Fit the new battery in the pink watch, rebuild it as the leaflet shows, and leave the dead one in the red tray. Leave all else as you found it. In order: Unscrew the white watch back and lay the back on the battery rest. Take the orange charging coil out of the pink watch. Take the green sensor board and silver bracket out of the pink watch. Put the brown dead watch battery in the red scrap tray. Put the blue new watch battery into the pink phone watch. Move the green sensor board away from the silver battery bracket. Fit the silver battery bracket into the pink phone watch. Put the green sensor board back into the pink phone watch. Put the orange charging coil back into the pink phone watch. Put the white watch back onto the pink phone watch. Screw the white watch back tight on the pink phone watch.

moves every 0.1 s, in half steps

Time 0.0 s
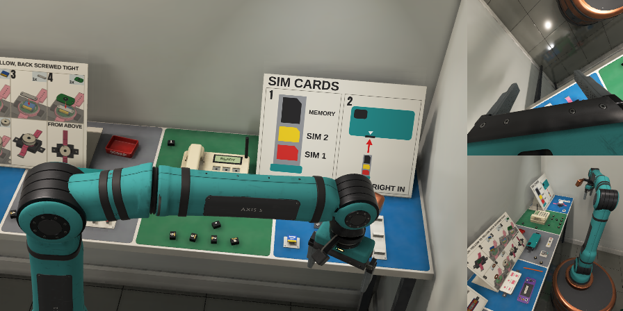C545 R561795456500600500414500550110

R498498500
R500500508500510500500
R503504523500524500496
R506506538500538500500
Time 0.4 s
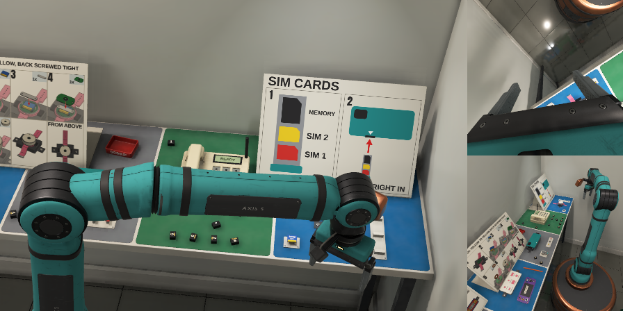C545 R562795459500600500418500557106

R508508547500544500500
R508508547500546498500
R508508547500546498497
R508506547500546498500
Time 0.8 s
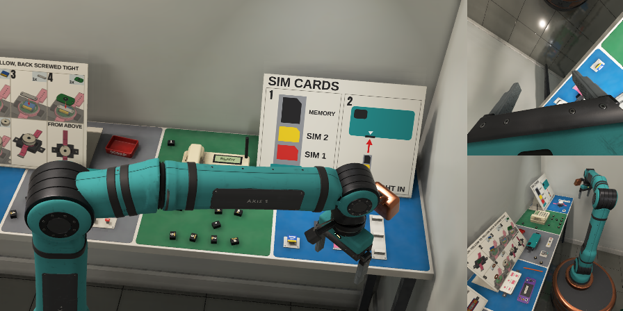C545 R563797467500600500437500578103

R508506547500546500500
R508508547500546500500
R508508547500546500496
R508508547500546498500
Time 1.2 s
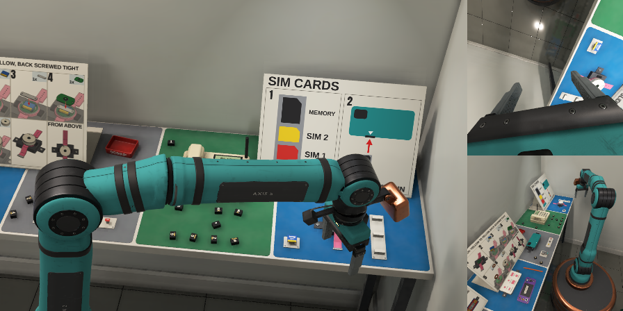C545 R565799475500600499461500592099

R508506547500546498500
R508506545502546498500
R508506547502546500496
R508508547500546500500
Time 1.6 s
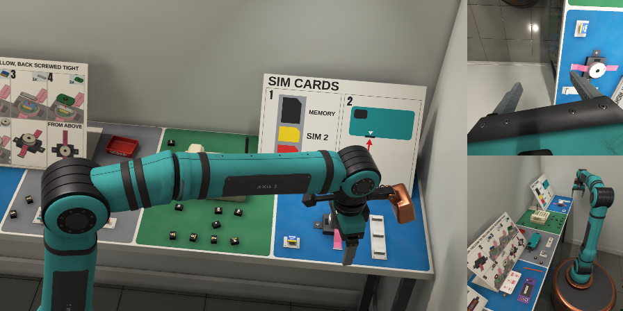C545 R567800483500600500488500599095

R508508547500546500500
R507508549500544500500
R508506547500544500497
R508508547500546500500
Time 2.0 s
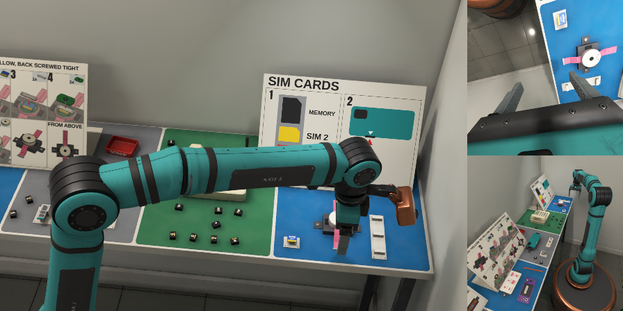C545 R568802491500600500515500599092

R508508547500546500500
R508508547500546500500
R508508547500546498500
R506504538500536498500
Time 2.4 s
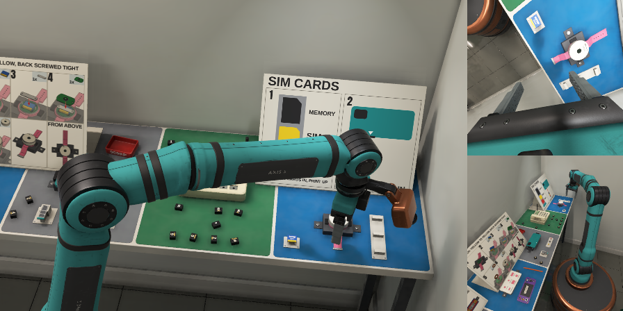C545 R570804499500600500542500591092

R503502521500522500503
R500498508502508500500
R498498502502502500495
hold
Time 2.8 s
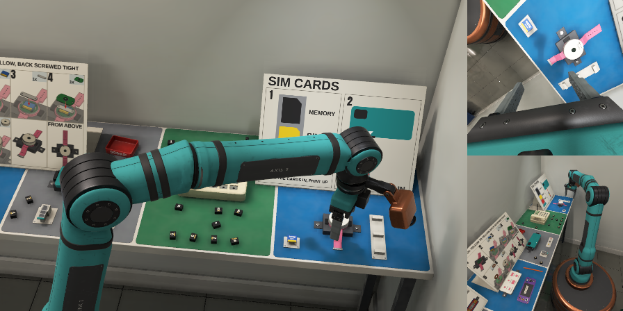C545 R570805501500600500548500588090

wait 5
R496496499
R496494499
hold
hold
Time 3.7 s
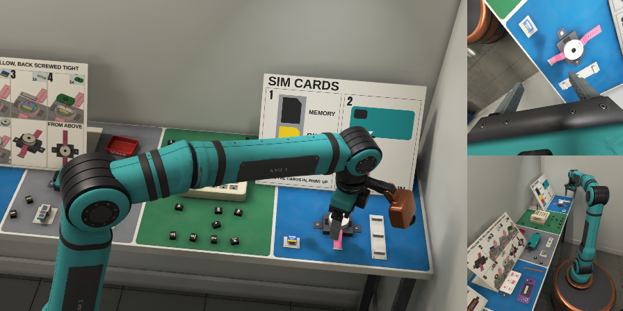C545 R570804501500600500547500588090

hold
R499502506500514500503
R501506515500530500497
R501510521500542500500
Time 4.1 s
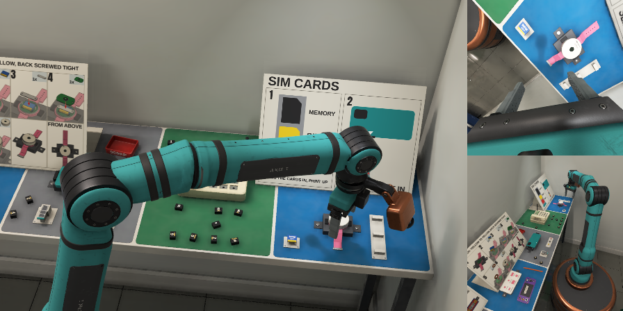C545 R570805503500600500556500583087

R503510523500546500500
R503510521500546500500
R503510521500546500496
R501510523500546500500
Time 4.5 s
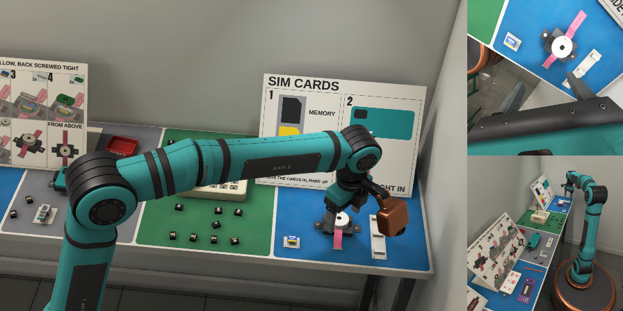C545 R571807506500600500575500567083

R501510523500544500500
R503510523500544500500
R503510523500546500497
R503512523500546500507
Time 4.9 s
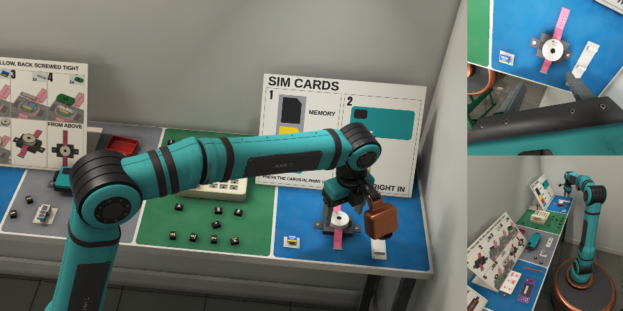C545 R572810511500600500591500541080

R503510521500546500500
R503510521500544500500
R503510521500544500497
R501510523500546500500
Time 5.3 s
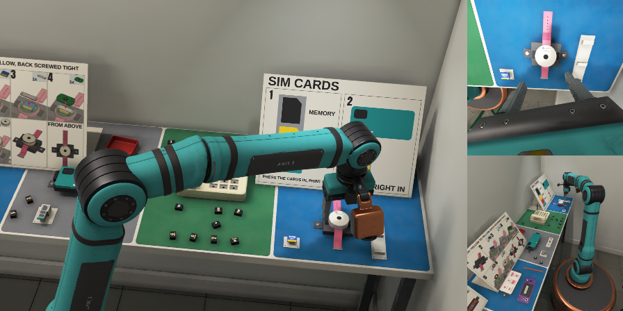C545 R573812515500600500599500515077

R501510523500546500500
R501510521500546500500
R503512521500544500497
R503512521500544500507
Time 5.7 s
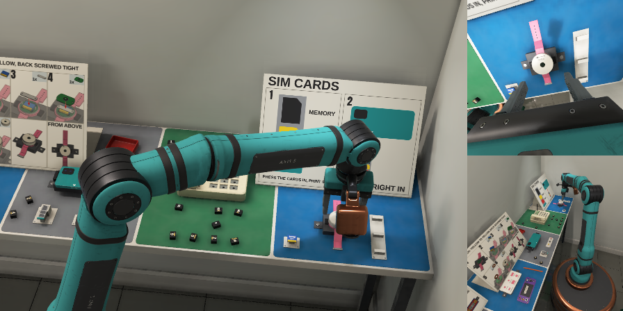C545 R573814518500600500600500490074

R503510523500546500500
R501508523500546500500
R501508521500544500500
R501506515500530500500
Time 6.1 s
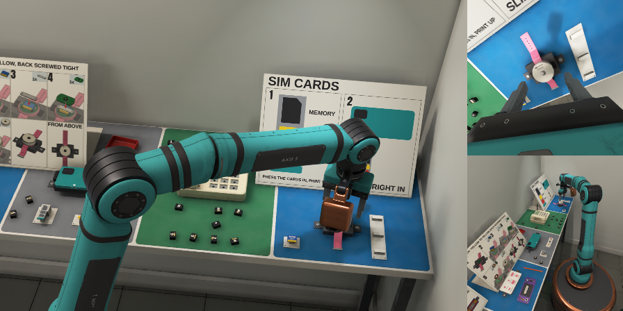C545 R574817523500600500592500461074

R500502508500514500503
R498498502
R498496500500500500495
hold
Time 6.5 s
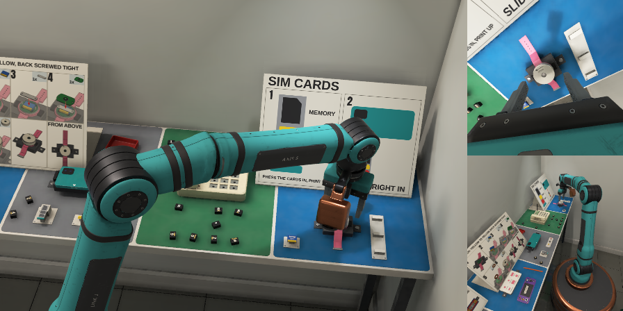C545 R574817523500600500591500458072

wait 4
R496498499
hold
hold
hold
R496508499
R494518501
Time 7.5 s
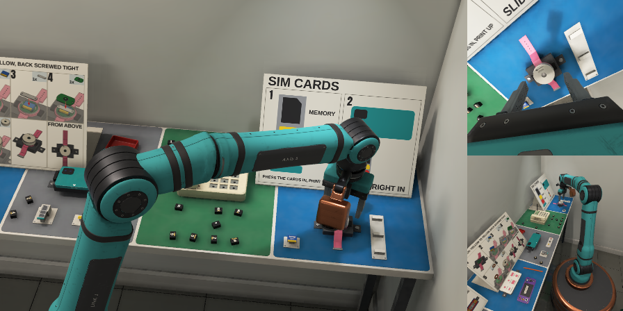C545 R574817523500600500591500458072

R494526501
R494528501
R494524501
R496520501
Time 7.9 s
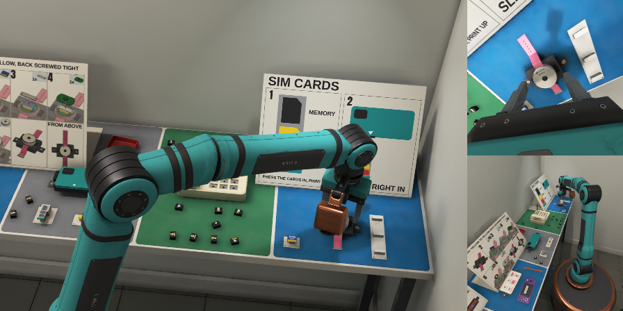C545 R573822523500600500591500458072

R498516500
R498516500
R498516500
R496514499
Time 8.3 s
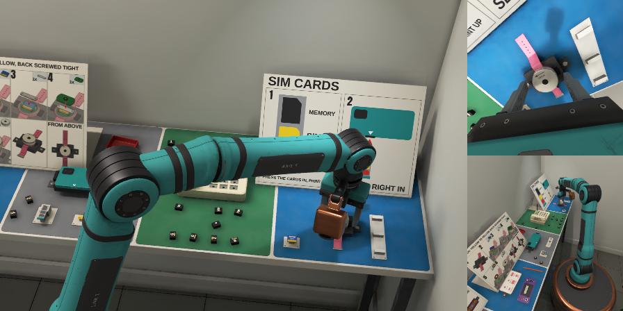C545 R573826523500600500591500458072

R498508500
hold
hold
hold
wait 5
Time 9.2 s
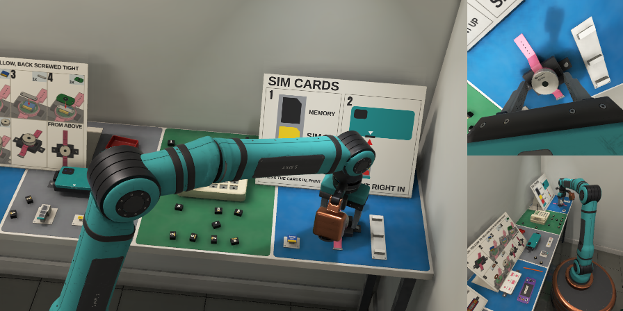C545 R573827524500600500591500458072

R496498499500500498460
R496498499500500498460
R496496499500500500460
R496496499500500500490
R496496499500500500490
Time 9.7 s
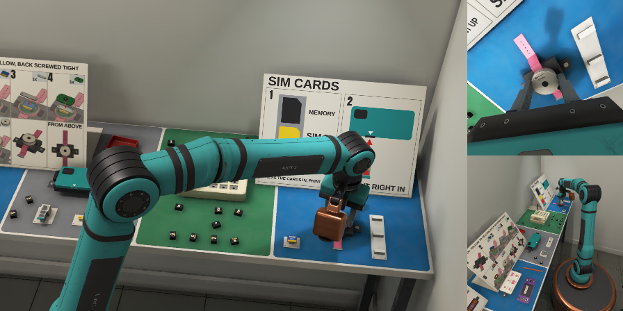C545 R573827523500600500591500458050

R498496500500500500490
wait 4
R496496499500494500500
R496496499500488500500
R496496499500478500500
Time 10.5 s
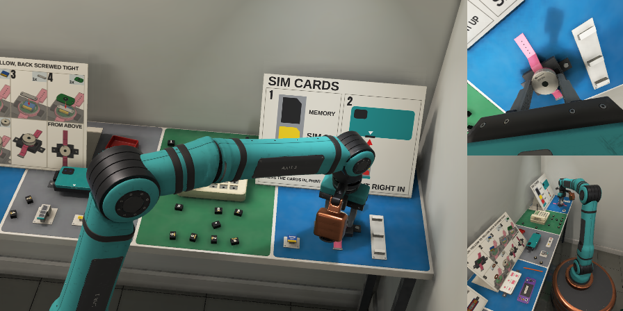C545 R573827523500600500592500461050

R498496500500468500500
R498496500500460500500
R498496500500452500500
R498498500500442500500
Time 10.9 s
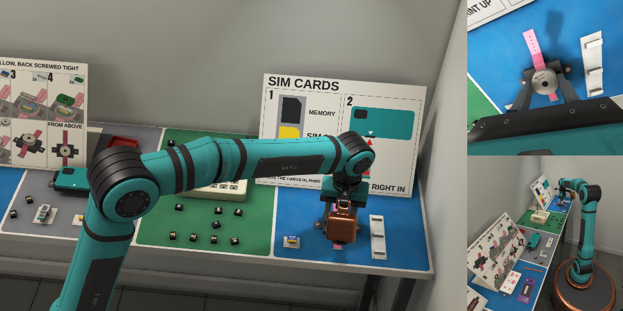C545 R573827523500600500599500483050

R496498499500434500500
R496498499500426500500
R496498499500418500500
R496498499500414500500
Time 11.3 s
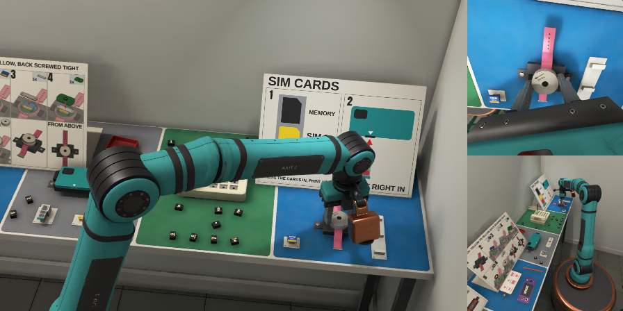C545 R574827523500600500598500522050

R496498499500414500500
R498496500500414500500
R498496500500414500500
R498496500500412500500
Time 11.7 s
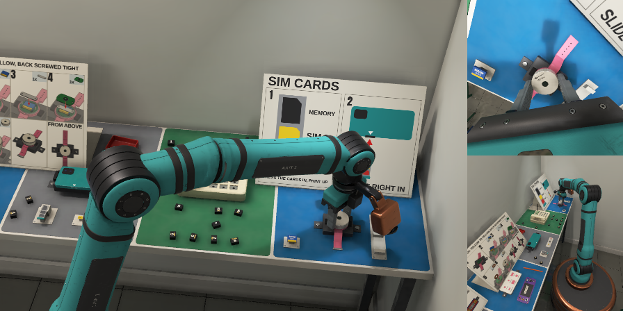C545 R574827523500600500574500568050

R498496500500412500500
R498496500500414500500
R498496500500414500500
R496498499500414500500
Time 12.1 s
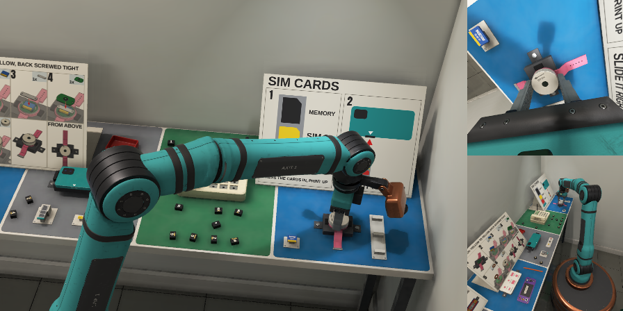C545 R574827523500600500524500597050

R496498499500418500500
R496498499500442500500
R496498499500470500500
hold
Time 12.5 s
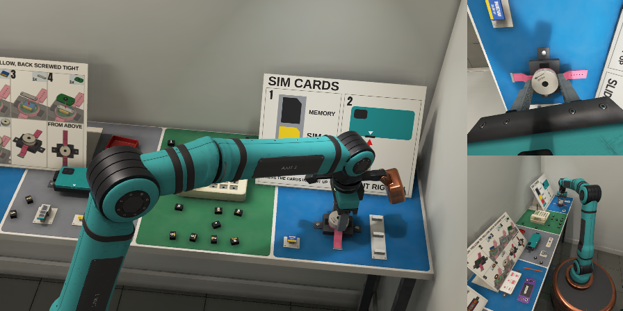C545 R574827523500600500492500600050

hold
hold
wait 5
R498496500500490500500
R498496500500476500500
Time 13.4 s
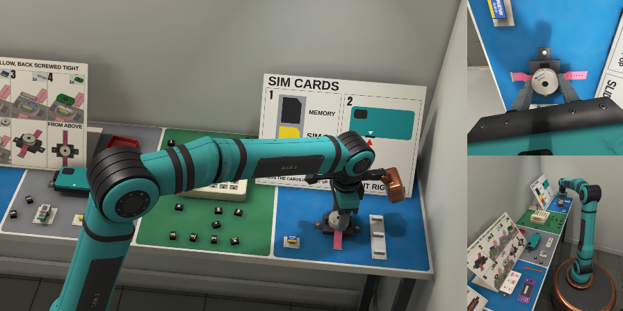C545 R574827523500600500490500599050

R498496500500464500500
R498494500500456500500
R498494500500444500500
R498494500500432500500
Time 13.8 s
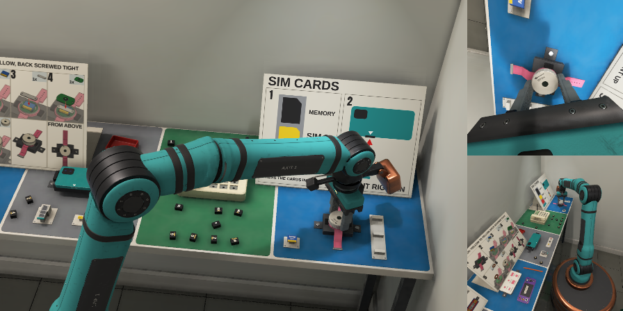C545 R574827523500600500460500592050

R496494499500418500500
R496494499500410500500
R496494499500404500500
R496494499500402500500
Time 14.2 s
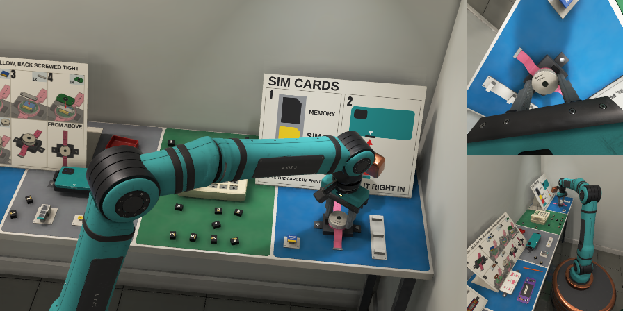C545 R574827524500600500419500558050

R498494500500402500500
R498494500500402500500
R498494500500402500500
R498494500500400500500
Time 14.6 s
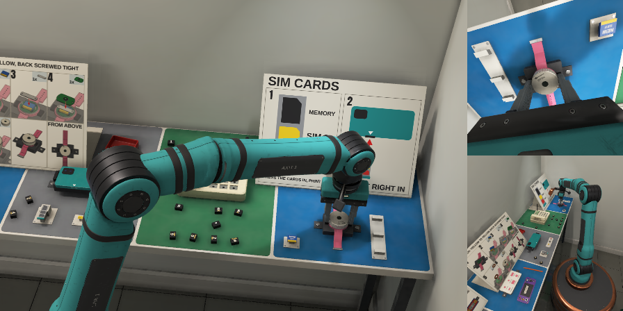C545 R574827524500600500400500503050

R498494500500400500500
R498494500500402500500
R498494500500402500500
R498494500500402500500
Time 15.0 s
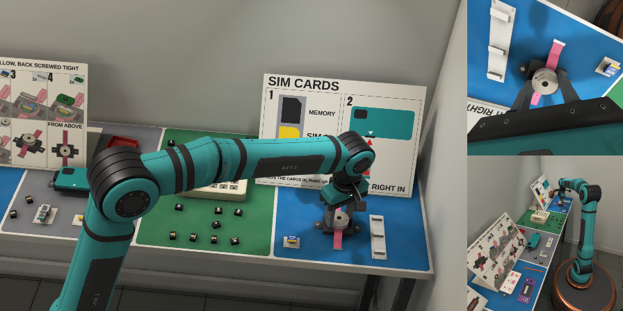C545 R574827524500600500416500446050

R496494499500406500500
R496494499500410500500
R496494499500418500500
R496494499500426500500
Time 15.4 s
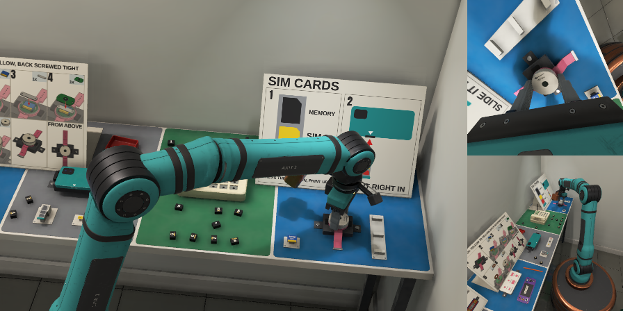C545 R574827524500600500454500411050

R496494499500436500500
R496494499500446500500
R496492499500458500500
R496492499500470500500
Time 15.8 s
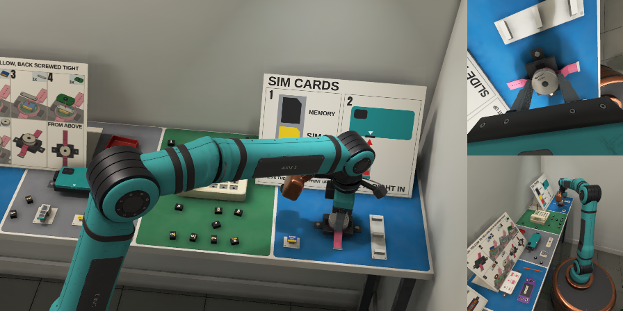C545 R574827524500600500484500401050

R496492499500482500500
hold
hold
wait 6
R496494499
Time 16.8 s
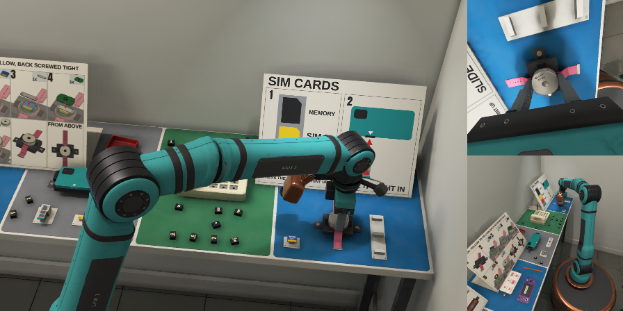C545 R574827524500600500490500400050

R496496499500500500514
R496496499500500500513
hold
hold
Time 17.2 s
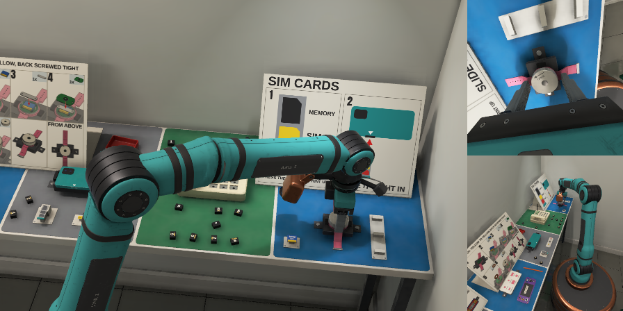C545 R573827524500600500490500400063

R500500500500504500500
R498498500500522500500
R498498500500546500500
R498496500500580500500
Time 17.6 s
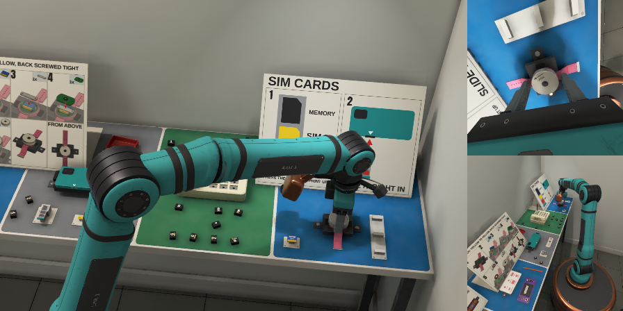C545 R573827524500600500479500402063

R498496500500606500500
R498496500500622500500
R498496500500628498500
R498496500500630498500
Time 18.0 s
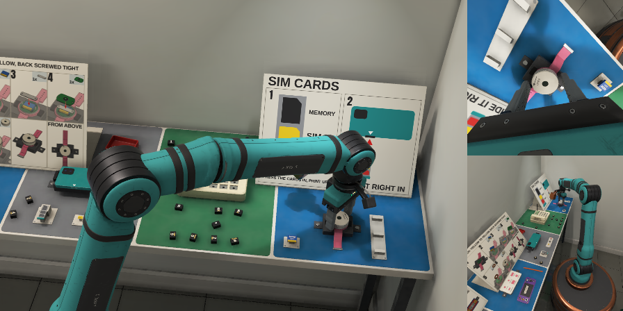C545 R574827524500600500429499430063

R496498499500630498500
R496498499500628500500
R498498500500628500500
R498496500500628498500
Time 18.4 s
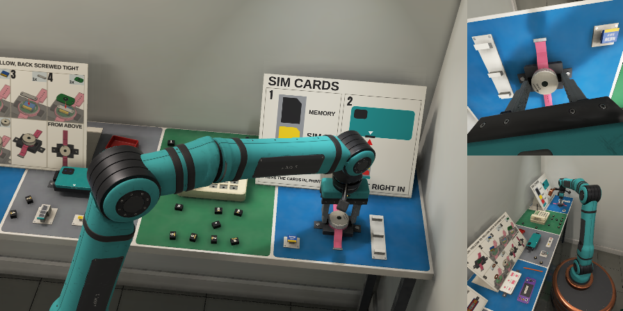C545 R574827524499600500400499509063

R498496500500630498500
R496496499500630498500
R498498500500630498500
R498498500500628498500
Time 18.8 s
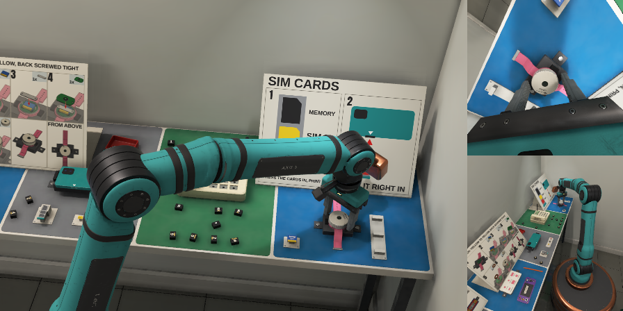C545 R574827524500600500436500577063

R498496500500622500500
R498496500500586500500
hold
hold
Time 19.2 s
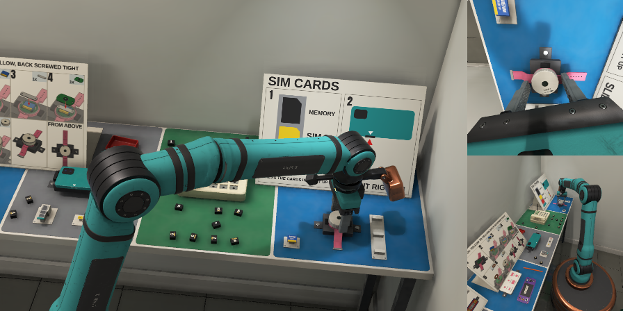C545 R574827523500600500487500599063

hold
hold
R498498500500542500500
R498498500500586500500
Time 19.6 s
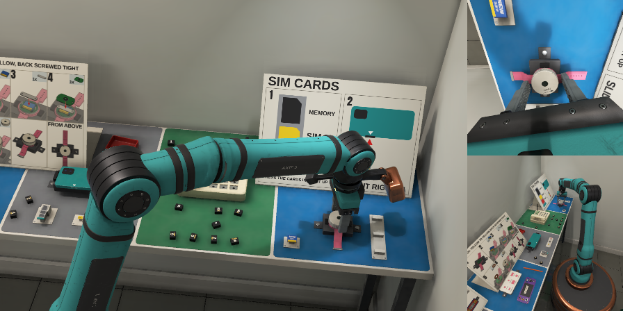C545 R574827523500600500488500599063

R496498499500618500500
R496496499500628500500
R496496499500630500500
R498496500498630500500
